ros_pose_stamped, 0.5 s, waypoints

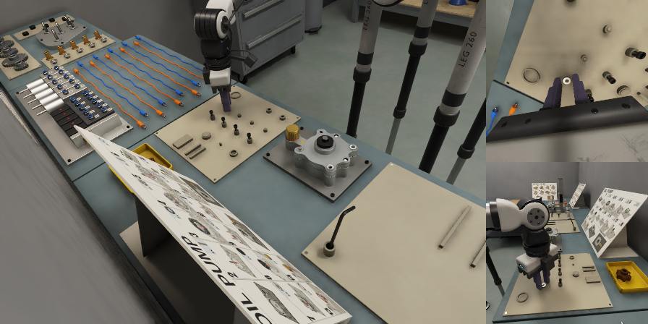R 640 -167 20, 0 0 -100, 50 87 0, 21. Base. Camera 923 521 527, -28 -65 -71, -85 51 -13
pose: {position: {x: 0.6398, y: -0.1666, z: 0.0200}, orientation: {x: 0.259, y: 0.966, z: -0.002, w: 0.000}}
gripper: {position: 0.0215}
base: {forward: 0.0000, left: 0.0000, turn_left: 0.000}

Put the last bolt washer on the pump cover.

pose: {position: {x: 0.6406, y: -0.1671, z: 0.0180}, orientation: {x: 0.259, y: 0.966, z: -0.002, w: 0.000}}
gripper: {position: 0.0185}
